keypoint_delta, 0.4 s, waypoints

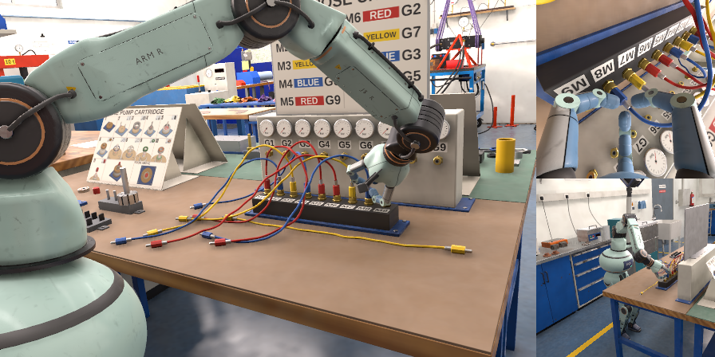R 205 288 954, -22 64 74, -18 -77 61, 19, tips 0 -18 132, 15 8 132, -16 8 132. Base. Camera 1179, -2 25 97, 100 9 0

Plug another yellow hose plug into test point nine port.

R519436449533550418505572436t500499501i500501500m500501501
